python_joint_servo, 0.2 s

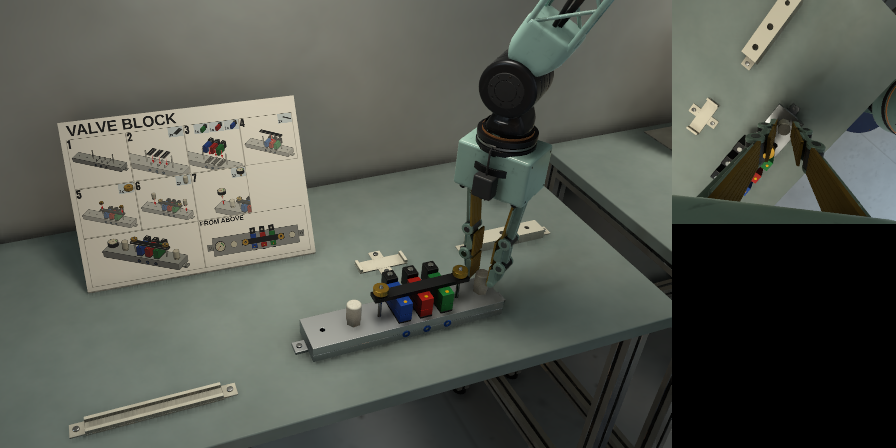R joints 52 24 130 0 26 -83, 371 -431 86, 0 0 -100, -52 85 0, 29. Torso joints 24. Camera 928 338 823, -28 -76 -58, -94 34 1
arm.servo_j([0.902, 0.418, 2.272, 0.002, 0.452, -1.452])
arm.gripper.move(0.029)
torso.move(0.024)

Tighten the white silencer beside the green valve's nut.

arm.servo_j([0.902, 0.418, 2.272, 0.001, 0.452, -1.795])
